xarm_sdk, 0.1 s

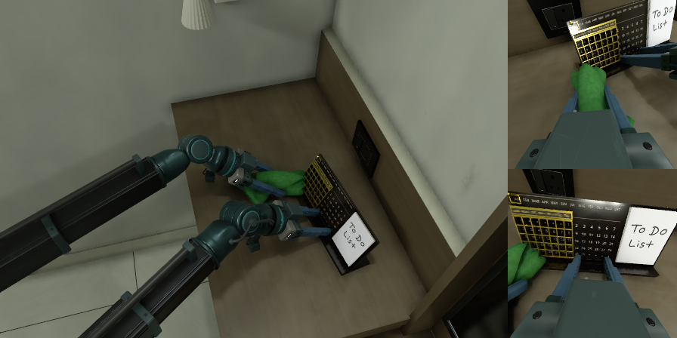R 839 -408 812, 64 -49 -59, -61 -80 0, 45. L 886 -276 811, 41 -69 -59, -86 -51 -1, 41. Camera 309 -543 1706, 52 31 -80, 50 -86 0
right.set_servo_cartesian([839.0, -407.9, 811.9, 179.9, -54.1, -37.2])
right.set_gripper_position(473)
left.set_servo_cartesian([885.9, -276.1, 811.3, -178.7, -53.9, -60.7])
left.set_gripper_position(439)

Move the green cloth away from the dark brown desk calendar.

right.set_servo_cartesian([842.4, -412.9, 803.4, 179.3, -52.2, -37.9])
left.set_servo_cartesian([885.2, -279.7, 807.6, -180.4, -53.0, -59.9])
left.set_gripper_position(333)
